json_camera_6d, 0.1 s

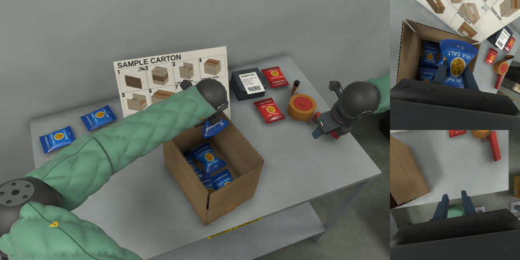R 380 7 1040, -11 39 91, 92 -30 24, 31. L 35 -37 1070, 0 22 97, 84 -53 13, 34. Base. Camera 1110, 2 -60 -80
{"right": {"position": [0.380, 0.007, 1.040], "rotation": [-0.368, -0.869, 0.330, 0.923, -0.298, 0.242], "gripper": 0.031}, "left": {"position": [0.035, -0.037, 1.070], "rotation": [-0.550, -0.814, 0.186, 0.835, -0.535, 0.126], "gripper": 0.034}, "base": [0.000, 0.000, 0.000]}

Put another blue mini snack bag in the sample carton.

{"right": {"position": [0.380, 0.008, 1.041], "rotation": [-0.368, -0.869, 0.330, 0.923, -0.299, 0.242], "gripper": 0.031}, "left": {"position": [0.047, -0.010, 1.105], "rotation": [-0.554, -0.811, 0.189, 0.832, -0.540, 0.123], "gripper": 0.033}, "base": [0.000, 0.000, 0.000]}
